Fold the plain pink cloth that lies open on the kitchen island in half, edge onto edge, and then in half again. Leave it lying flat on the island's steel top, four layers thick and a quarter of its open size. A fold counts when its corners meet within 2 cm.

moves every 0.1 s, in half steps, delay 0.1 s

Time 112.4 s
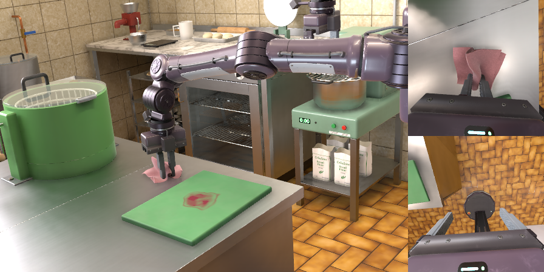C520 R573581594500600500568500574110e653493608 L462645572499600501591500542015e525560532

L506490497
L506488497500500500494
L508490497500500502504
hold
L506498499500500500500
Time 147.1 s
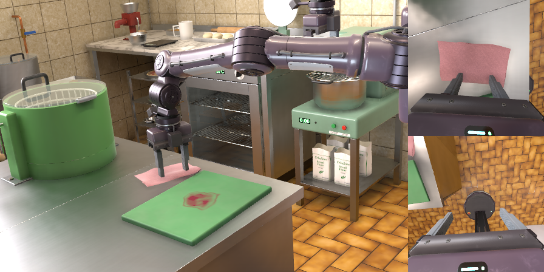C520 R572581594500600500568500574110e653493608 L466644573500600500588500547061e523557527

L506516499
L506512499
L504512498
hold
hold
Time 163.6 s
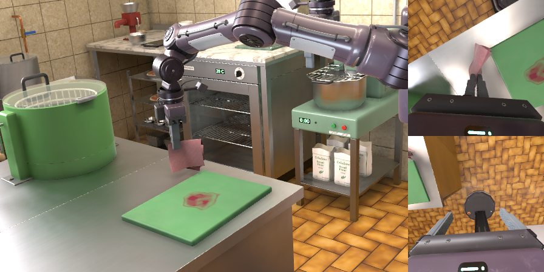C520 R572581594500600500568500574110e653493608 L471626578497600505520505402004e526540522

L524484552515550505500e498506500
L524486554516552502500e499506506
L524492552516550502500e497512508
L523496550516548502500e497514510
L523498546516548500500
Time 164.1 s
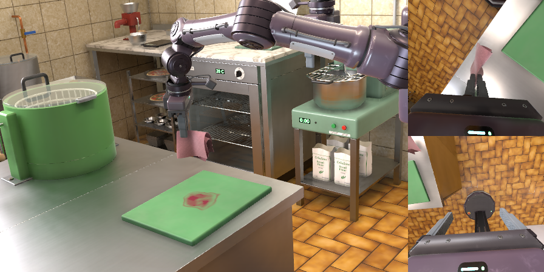C520 R572581594500600500568500574110e653493608 L476623592500598520473519406004e525542521

L523502546518548496500
L521506544518546496500
L523508542515542494500
L526508539513532493500
L528512537513522493500
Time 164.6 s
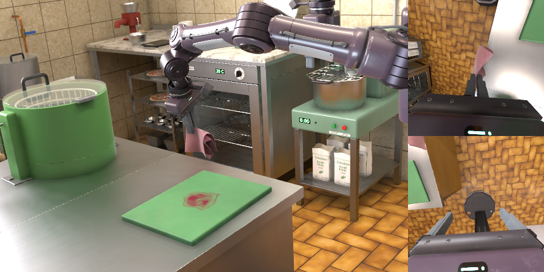C520 R572581594500600500568500574110e653493608 L482625605515594531440534427004e526545528

L534522535513512493500
L534530533511504493500
L527538523507500493500
L518542514506498495500
L504540500
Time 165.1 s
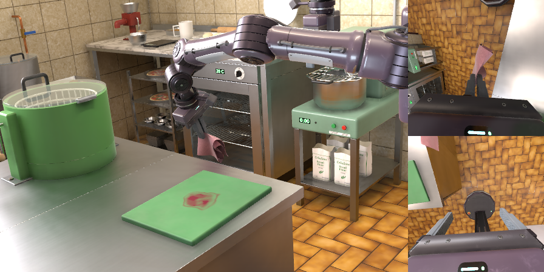C520 R572581594500600500568500574110e653493608 L488635612523590538439544434004e525553529

L490534485
L481522474
L477512468
L470504463
L465502457
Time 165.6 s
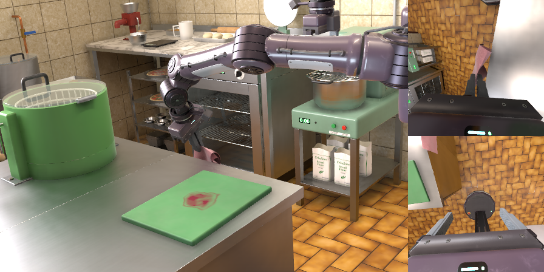C520 R572581594500600500568500574110e653493608 L482641605523589538439544434004e524556528

L463500456
L463500454
L461500452
L461500454
L463502456
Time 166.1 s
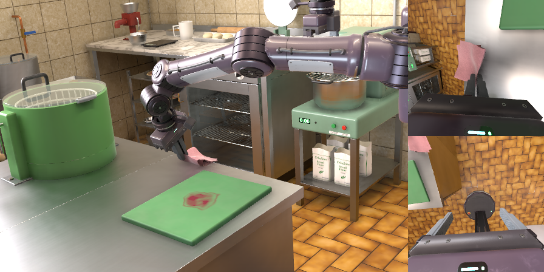C520 R572581594500600500568500574110e653493608 L470641593523589539439544434004e523558527

L467502457
L472500463
L481500472
L492500485
hold
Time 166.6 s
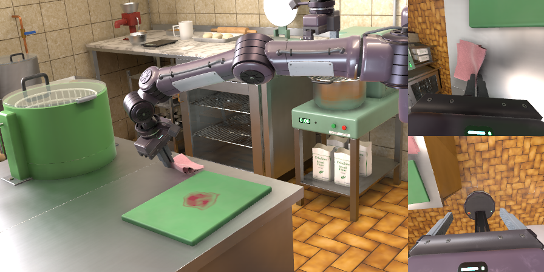C520 R572581594500600500568500574110e653493608 L462642584523589539439544434004e523561528

hold
L506500499
L506498499500500500524
L506496499
L506494499
hold
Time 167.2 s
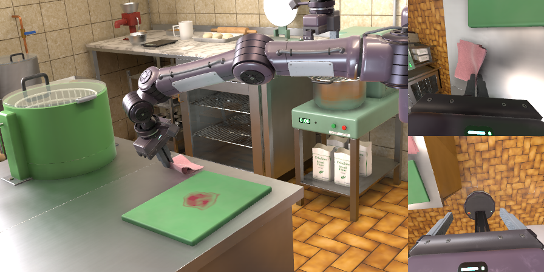C520 R572581594500600500568500574110e653493608 L462642584523589538439544434017e524561529

L504492498
L497478490
L490462483498500502540
L494458485496496502540
L505464491490490505540
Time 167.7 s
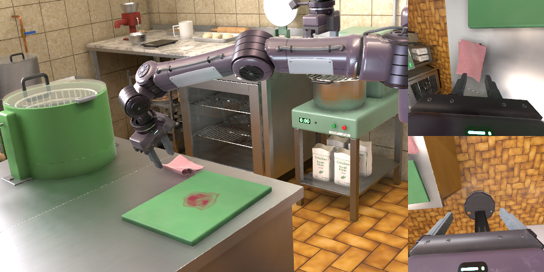C520 R572581594500600500568500574110e653493608 L460635582522590538440543433056e524558528

L524476497473474513532
L540482502456458519500e506456499
L550484501448452518500e513474527
L552488501449456513500
L534492500467472508500
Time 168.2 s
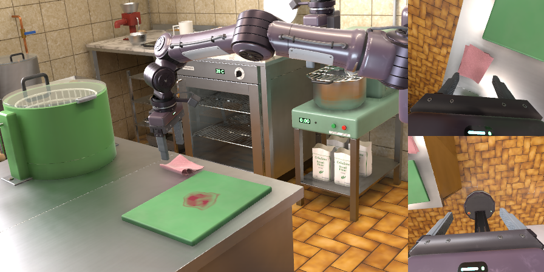C520 R572581594500600500568500574110e653493608 L469631582501600506465506407088e526547530

L516498498486488503500
hold
L504500496
hold
hold
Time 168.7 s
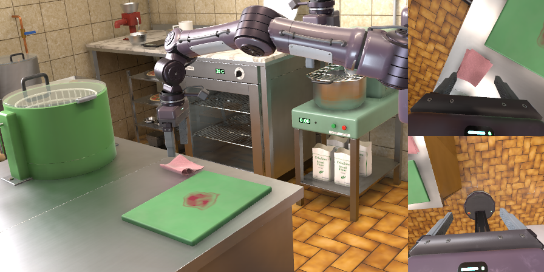C520 R572581594500600500568500574110e653493608 L470631582500600500470500405088e527547533

hold
hold
hold
R479518506499498510500
R455538515498498518500
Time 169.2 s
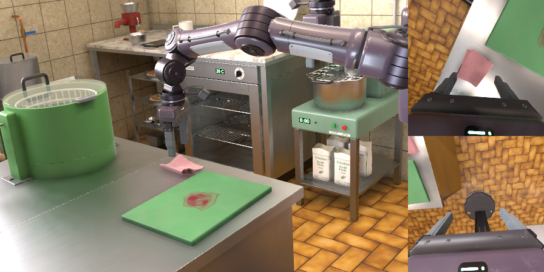C520 R570583595497600500567502574110e652494609 L471630582500600500470500405088e527547533

R444552520495498525500
R438558519493498531500
R435564515494498535500
R431570513494498537500
R427576512492500537500
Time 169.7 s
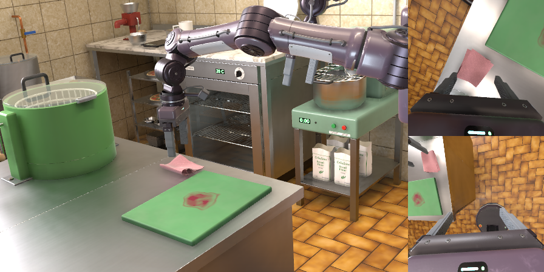C520 R552600600470595494562524575110e643501620 L471631582500600500470500405088e527547533

R425580512490502539500
R423580514490502541500
R421582514490504541500
R423582514488506539500
R425580516488508537500
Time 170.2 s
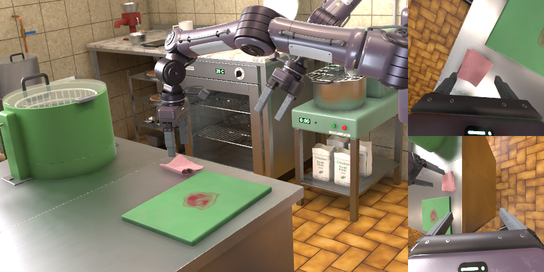C520 R530623603439578487551552569110e628519633 L470631582500600500470500405088e527547533

R429576515488508535500
R435570513487508533500e450602519
R441564512487508530500e452592501
R447558512489508525500e457588492
R455548509490508521500e465578488
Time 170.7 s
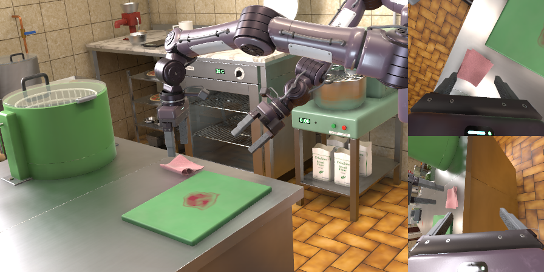C520 R512642607419557484539571558110e615544636 L470631582500600500470500405088e527547532

R464536506492508517500
R482518502495504511500
hold
R502496502
hold
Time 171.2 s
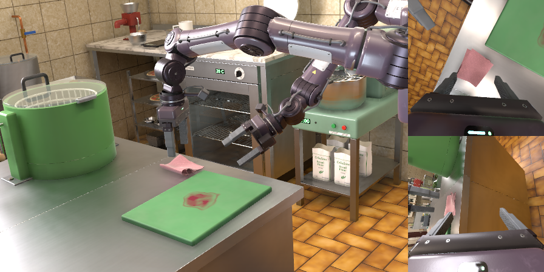C520 R507647607414549485535577554110e612553635 L470631582500600500470500405088e527547532

hold
hold
R504498500
R506498499
hold
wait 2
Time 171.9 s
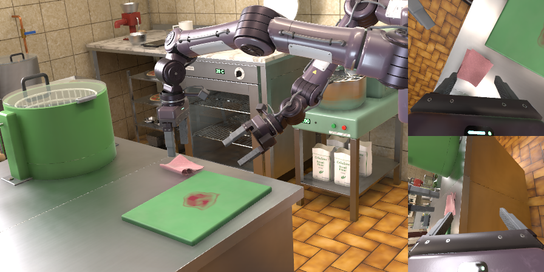C520 R507647607414549485535577554110e612553635 L470631582500600500470500405088e527547533

L508508503500480500500
L511520507500458500500
L513528509500448500500
L513530511500446500500
L511530507500458500500
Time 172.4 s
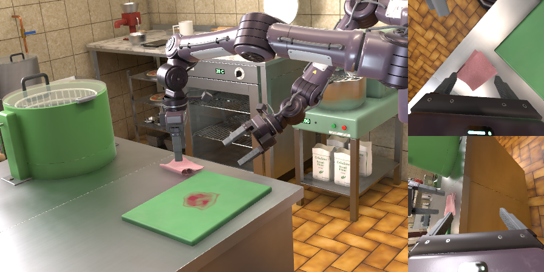C520 R507647608414549485535577554110e612553635 L472636584500600500506500400088e526552534

L508526503500474500500
L506522499500488502500
L504518498
L501516494
L499514494500500500500
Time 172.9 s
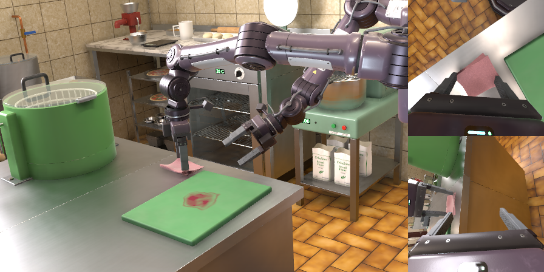C520 R507647607414549485535577554110e612553635 L472643585500600500518500402088e526556535

L502512496
L504510496
L504506498
hold
hold
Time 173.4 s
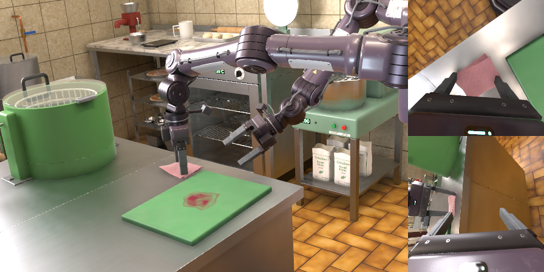C520 R507647608414549485535577554110e612553635 L471645584500600499518499402088e526558536

L504502498
L504488498
L504474498
L504462498502500500500
L504454498
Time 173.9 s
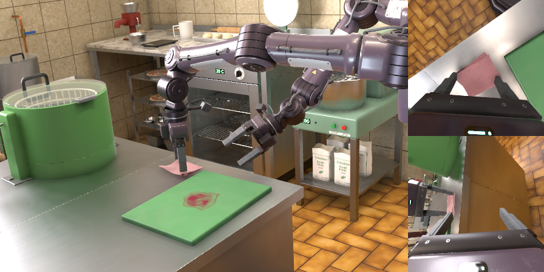C520 R507647607414550485535577554110e612553635 L471641584500600500518500402088e526555535

L504456500
L504468498
L504482498
hold
hold
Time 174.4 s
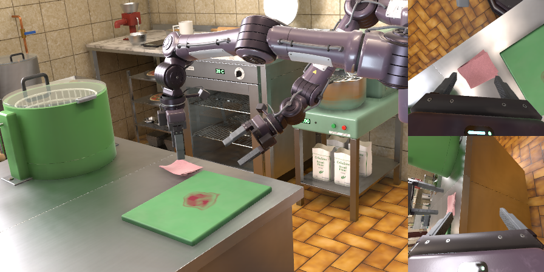C520 R507647608414549485535577554110e612553635 L470634584500600500518500402088e527552536

hold
hold
L508498497
L510498497
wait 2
L506498497
